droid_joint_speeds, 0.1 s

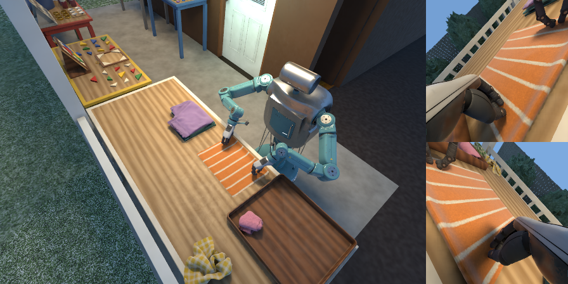R joints 73 40 -60 119 42 -85 51, 546 -129 816, 0 0 -100, 96 27 0, 4, tips 15 38 124, 21 56 125, 5 57 125. L joints 73 46 -60 120 46 -79 46, 549 159 816, 0 0 -100, -95 31 0, 5, tips 15 -37 124, 21 -59 126, 4 -57 125. Torso joints 161. Base. Camera 1242 539 1970, -41 -48 -77, -79 61 4

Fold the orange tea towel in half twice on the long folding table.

[-0.02, 0.01, 0.00, 0.03, -0.01, -0.01, 0.02, 0.95, 0.000, 0.000, 0.000, 0.000, 0.000, 0.000, 0.000, 0.000, 0.000, -0.01, 0.01, 0.00, 0.02, 0.00, 0.00, 0.01, 0.94, 0.000, 0.000, 0.000, 0.000, 0.000, 0.000, 0.000, 0.000, 0.000, 0.000, 0.000, 0.000, 0.00]
